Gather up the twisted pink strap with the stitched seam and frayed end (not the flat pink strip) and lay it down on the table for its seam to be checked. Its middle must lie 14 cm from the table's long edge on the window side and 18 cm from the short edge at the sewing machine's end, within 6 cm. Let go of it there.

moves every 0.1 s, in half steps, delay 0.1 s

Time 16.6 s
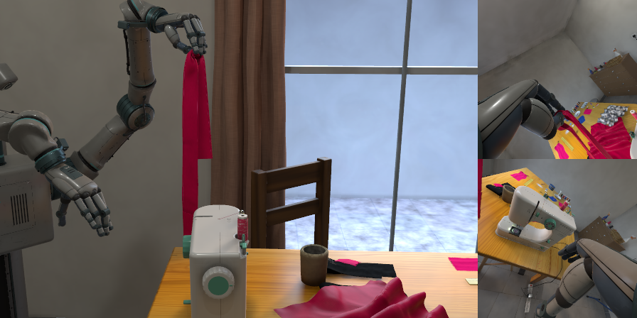C515 R418611542500600500594500465093t515490622i521603619m504605623r487605619l472601598e316562586 L473526610550580466434560544000t517456617i523445621m504451622r488452620l472450606e422576683

hold
hold
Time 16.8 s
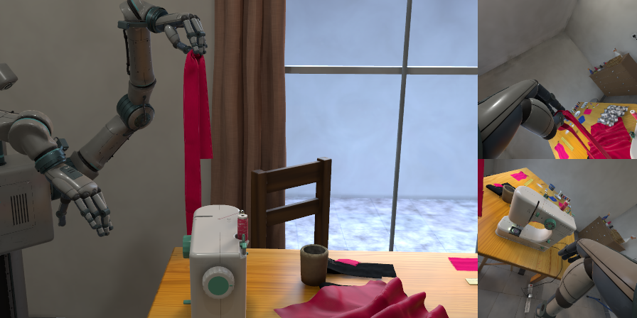C515 R418611542500600500594500465093t515490622i521603619m504605623r487605619l472601598e316562586 L473526610550580466434560544000t517456617i523445621m504451622r488452620l472450606e422576683

hold
hold
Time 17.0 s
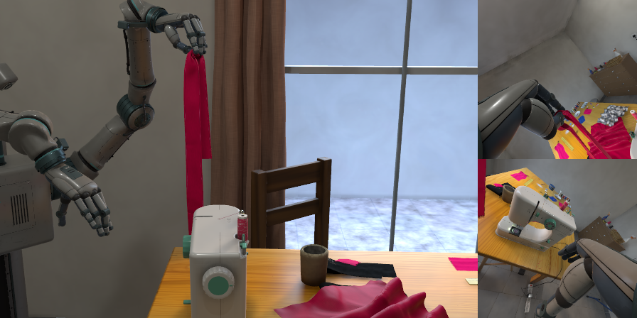C515 R418611542500600500594500465093t515490622i521603619m504605623r487605619l472601598e316562586 L473526610550580466434560544000t517456617i523445621m504451622r488452620l472450606e422576683

hold
hold
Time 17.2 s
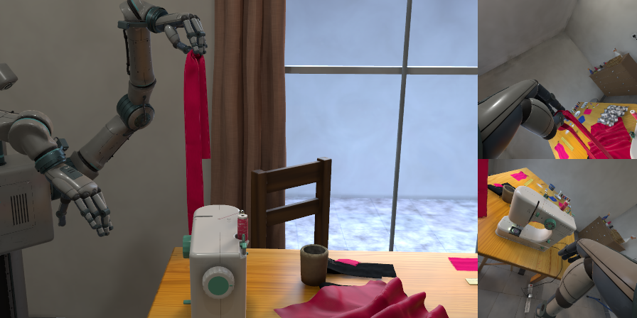C515 R418611542500600500594500465093t515490622i521603619m504605623r487605619l472601598e316562586 L473526610550580466434560544000t517456617i523445621m504451622r488452620l472450606e422576683

hold
hold
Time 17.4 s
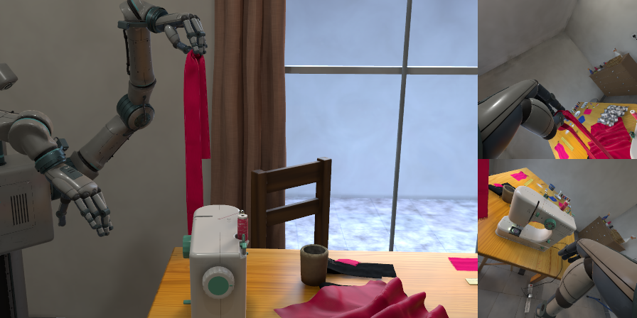C515 R418611542500600500594500465093t515490622i521603619m504605623r487605619l472601598e316562586 L473526610550580466434560544000t517456617i523445621m504451622r488452620l472450606e422576683

hold
hold
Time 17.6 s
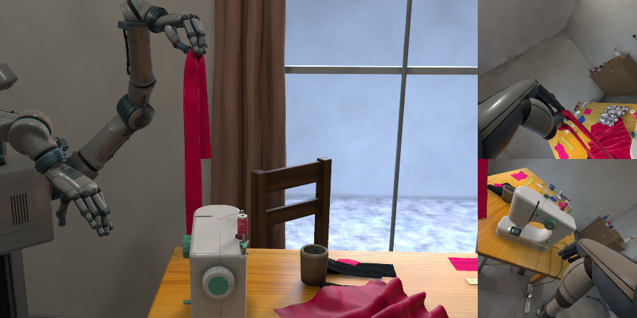C515 R418611542500600500594500465093t515490622i521603619m504605623r487605619l472601598e316562586 L473526610550580466434560544000t517456617i523445621m504451622r488452620l472450606e422576683

hold
hold
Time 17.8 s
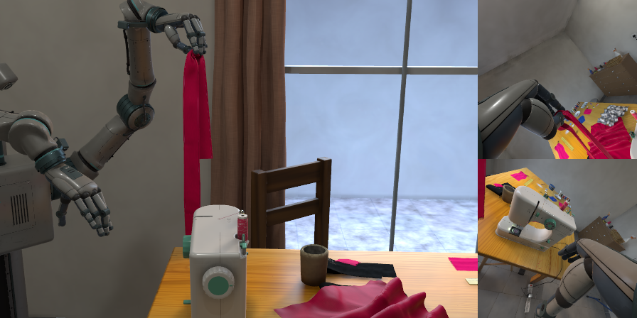C515 R418611542500600500594500465093t515490622i521603619m504605623r487605619l472601598e316562586 L473526610550580466434560544000t517456617i523445621m504451622r488452620l472450606e422576683

hold
hold
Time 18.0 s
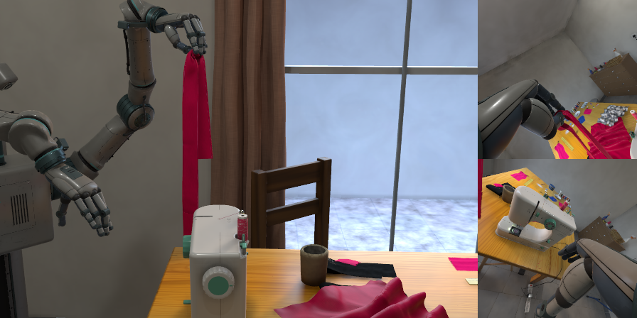C515 R418611542500600500594500465093t515490622i521603619m504605623r487605619l472601598e316562586 L473526610550580466434560544000t517456617i523445621m504451622r488452620l472450606e422576683

hold
hold
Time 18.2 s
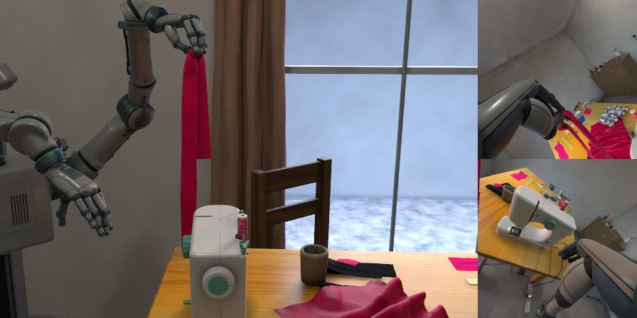C515 R418611542500600500594500465093t515490622i521603619m504605623r487605619l472601598e316562586 L473526610550580466434560544000t517456617i523445621m504451622r488452620l472450606e422576683

hold
hold
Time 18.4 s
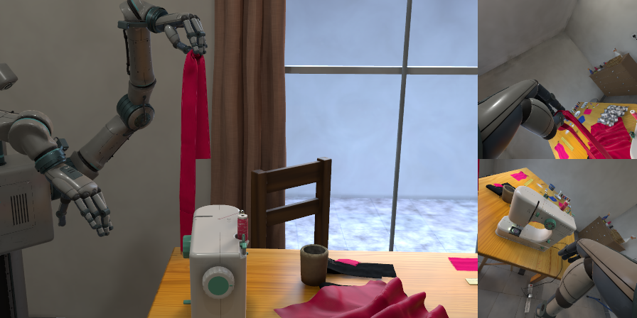C515 R418611542500600500594500465093t515490622i521603619m504605623r487605619l472601598e316562586 L473526610550580466434560544000t517456617i523445621m504451622r488452620l472450606e422576683

hold
hold
